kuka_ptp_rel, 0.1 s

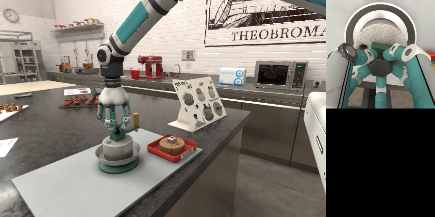R joints 0 52 73 0 54 141, 719 -2 162, 0 0 -100, -78 -62 0, 29, tips 0 -22 146, 20 -8 146, 15 17 146, -13 19 146, -21 -6 146. Torso joints 867. Camera 229 457 411, 51 -82 -27, -85 -53 -1

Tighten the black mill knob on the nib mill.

PTP_REL {A1 0.00, A2 0.00, A3 0.01, A4 -0.01, A5 0.00, A6 1.13}
GRIP(14.3)
